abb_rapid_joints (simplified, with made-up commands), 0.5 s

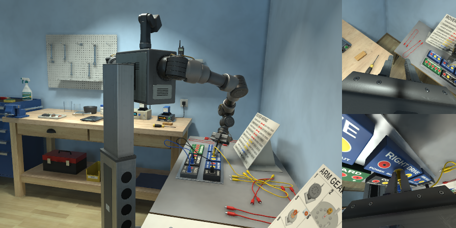R joints 80 16 -128 78 -70 26 -40, 397 -240 56, -56 -10 -82, 18 -98 0, 10. L joints 124 81 -105 137 -61 -7 -57, 474 366 426, 64 -29 -71, -42 -91 0, 32. Torso joints 875. Base. Camera -670 -1163 513, 61 78 -16, 79 -61 3
T_ROB_R: MoveAbsJ [79.5,16.0,-128.0,77.8,-69.7,26.0,-40.5], v10, fine, tool0;
T_ROB_R: g_MoveTo 10.2;
T_ROB_L: MoveAbsJ [124.4,81.0,-104.7,137.1,-61.3,-6.8,-56.8], v10, fine, tool0;
T_ROB_L: g_MoveTo 32.3;
Set_torso [875.3];
Set_base [0.0,0.0,0.0];

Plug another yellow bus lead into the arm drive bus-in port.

T_ROB_R: MoveAbsJ [80.3,16.0,-127.9,77.7,-70.3,26.6,-40.9], v20, fine, tool0;
T_ROB_R: g_MoveTo 29.2;
T_ROB_L: MoveAbsJ [124.4,80.9,-104.7,137.1,-61.3,-6.8,-56.8], v10, fine, tool0;
Set_base [0.1,0.0,0.0];
